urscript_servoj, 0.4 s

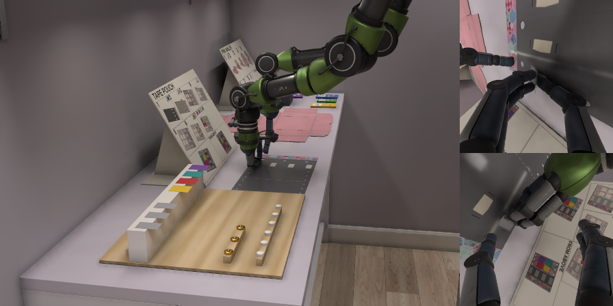R joints -12 17 66 9 -89 -47, 575 -12 85, 25 65 -72, 49 56 67, 126, tips 0 -75 146, 12 74 147, -12 74 147. L joints -14 18 56 2 -73 -68, 550 15 23, 10 -66 -75, -12 74 -67, 1, tips 0 9 145, 12 -9 147, -12 -9 147. Torso joints 777. Base. Camera -81 1583 562, 40 -87 -29, -91 -41 -3
servoj([-0.2140, 0.3017, 1.1518, 0.1645, -1.5454, -0.8122]) # right
rq_move(0) # right
set_thumb([0.000, -0.075, 0.146]) # right
set_index([0.012, 0.074, 0.147]) # right
set_middle([-0.012, 0.074, 0.147]) # right
servoj([-0.2411, 0.3062, 0.9727, 0.0303, -1.2669, -1.1788]) # left
rq_move(254) # left
set_thumb([0.000, 0.009, 0.145]) # left
set_index([0.012, -0.009, 0.147]) # left
set_middle([-0.012, -0.009, 0.147]) # left
set_torso([0.777])
set_base([0.000, 0.000, 0.0000])

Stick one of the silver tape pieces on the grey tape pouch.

servoj([-0.2128, 0.3179, 1.0744, 0.1649, -1.4852, -0.8235]) # right
set_thumb([0.000, -0.076, 0.146]) # right
servoj([-0.2416, 0.3058, 0.9752, 0.0304, -1.2691, -1.1782]) # left
rq_move(253) # left
set_base([0.000, 0.000, -0.0001])
